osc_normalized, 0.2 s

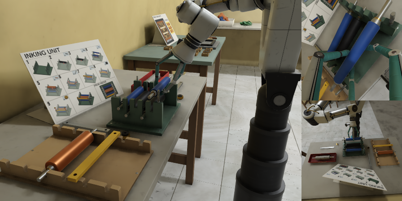R 400 -103 133, 55 -4 -83, -83 5 -56, 47, tips 0 -11 199, 34 20 199, -34 19 199. Camera 179 836 457, 24 -90 -37, -97 -26 0

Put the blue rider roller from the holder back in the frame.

[0.003, -0.002, -0.012, 0.005, -0.012, 0.000, 0.63, 0.000, 0.000, 0.000, 0.000, 0.000, 0.000, 0.000, 0.000, 0.000]
